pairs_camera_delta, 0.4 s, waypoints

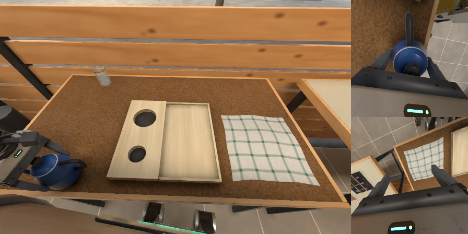R 401 5 186, 0 62 78, -99 -12 9, 110. L -344 149 384, 25 62 74, -9 78 -62, 87. Base. Head 9 52. Camera 450, 0 -62 -78

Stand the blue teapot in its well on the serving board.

R: position x=+0 y=+0 z=+0 | L: position x=+26 y=-52 z=-29 rotation rx=+0.1 ry=+4.5 rz=+5.8 grip=-10 | base forward=+0 left=+0 turn_left=+0.0
